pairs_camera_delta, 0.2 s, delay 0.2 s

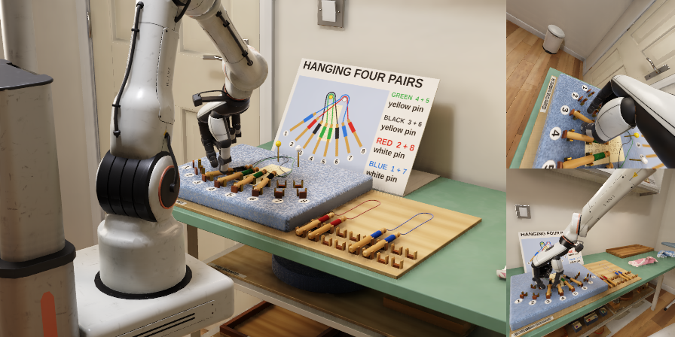R -83 -14 1943, 6 93 36, -47 -29 83, 13, tips 21 42 177, 22 90 178, 9 62 106, -14 57 94, -30 55 85. Camera 713, 0 -94 -33

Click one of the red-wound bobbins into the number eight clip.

position x=-1 y=-21 z=-8 rotation rx=-0.1 ry=+0.0 rz=+0.0 grip=+1 thumb thumb_x=+0 thumb_y=+0 thumb_z=+0 index index_x=+0 index_y=+0 index_z=+0 middle middle_x=+0 middle_y=+0 middle_z=+0 ring ring_x=+0 ring_y=+0 ring_z=+0 little little_x=+0 little_y=+0 little_z=+0
